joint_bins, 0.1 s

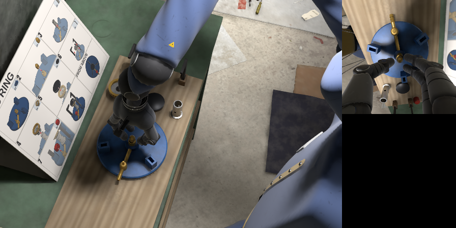R joints 136 -1 -125 122 -38 22 -158, 534 130 77, 1 0 -100, 99 11 1, 22, tips 0 -23 176, 15 22 178, -15 21 178. Torso joints 581. Camera 103 640 1428, 26 -40 -88, -78 -63 6

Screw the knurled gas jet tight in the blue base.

128 128 128 128 128 128 128 37 128 128 128 128 128 128 128 128 128 128
